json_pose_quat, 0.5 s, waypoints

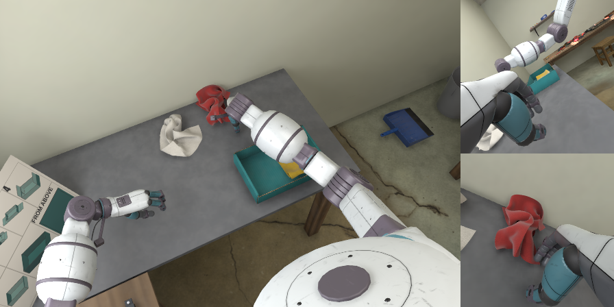R 901 -304 762, -5 -3 -100, 89 -45 -3, 52, tips 21 21 153, 30 94 155, 6 94 155. L 689 144 833, -2 -42 -91, 5 91 -42, 25, tips 21 -36 153, 30 -80 155, 6 -80 155. Base. Camera 112 144 2007, 46 -24 -85, -51 -86 -4
{"right": {"position": [0.901, -0.304, 0.762], "rotation": [0.001, -0.851, -0.524, 0.029], "gripper": 0.052, "thumb": [0.021, 0.021, 0.153], "index": [0.030, 0.094, 0.155], "middle": [0.006, 0.094, 0.155]}, "left": {"position": [0.689, 0.144, 0.833], "rotation": [0.005, -0.029, -0.977, 0.213], "gripper": 0.025, "thumb": [0.021, -0.036, 0.153], "index": [0.030, -0.080, 0.155], "middle": [0.006, -0.080, 0.155]}, "base": [0.000, 0.000, 0.000]}

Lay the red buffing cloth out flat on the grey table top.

{"right": {"position": [0.877, -0.289, 0.760], "rotation": [0.002, -0.869, -0.494, 0.035], "thumb": [0.021, 0.022, 0.153], "index": [0.030, 0.093, 0.154]}, "left": {"position": [0.689, 0.144, 0.832], "gripper": 0.024, "thumb": [0.020, -0.036, 0.154]}, "base": [0.000, -0.001, 0.000]}
